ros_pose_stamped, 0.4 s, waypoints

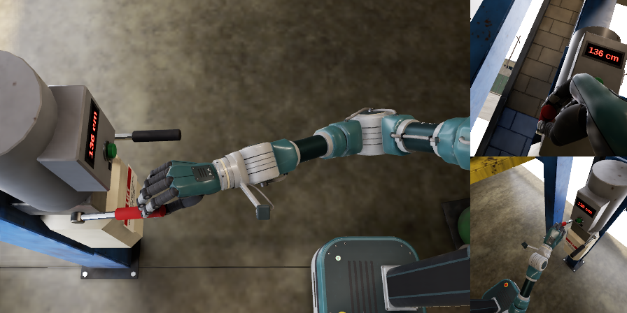R 686 -95 1212, 78 42 -46, 50 -1 86, 16, tips 15 31 124, 20 61 126, 4 64 126, -12 55 121, -28 56 109. Camera 535 81 2050, 0 -32 -95, -100 0 0
pose: {position: {x: 0.6864, y: -0.0947, z: 1.2120}, orientation: {x: 0.524, y: 0.673, z: 0.478, w: 0.210}}
gripper: {position: 0.0161}
thumb: {thumb_x: 0.0145, thumb_y: 0.0313, thumb_z: 0.1239}
index: {index_x: 0.0196, index_y: 0.0612, index_z: 0.1261}
middle: {middle_x: 0.0041, middle_y: 0.0637, middle_z: 0.1258}
ring: {ring_x: -0.0122, ring_y: 0.0547, ring_z: 0.1215}
little: {little_x: -0.0281, little_y: 0.0560, little_z: 0.1093}

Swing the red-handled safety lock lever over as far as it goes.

pose: {position: {x: 0.6842, y: -0.0942, z: 1.2012}, orientation: {x: 0.516, y: 0.671, z: 0.484, w: 0.222}}
gripper: {position: 0.0012}
thumb: {thumb_x: 0.0202, thumb_y: 0.0697, thumb_z: 0.1042}
index: {index_x: 0.0199, index_y: 0.0357, index_z: 0.1148}
middle: {middle_x: 0.0046, middle_y: 0.0491, middle_z: 0.1195}
ring: {ring_x: -0.0122, ring_y: 0.0553, ring_z: 0.1215}
little: {little_x: -0.0280, little_y: 0.0560, little_z: 0.1093}
